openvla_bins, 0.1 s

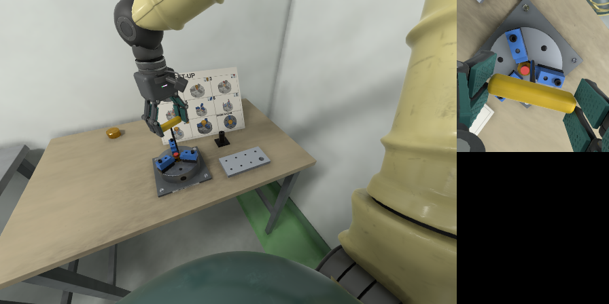R -175 -87 491, 1 72 70, -61 55 -56, 79. Base. Head -21 44. Camera 523, 0 -72 -69

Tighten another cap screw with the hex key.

124 129 127 128 97 98 159 128 128 128 128 128
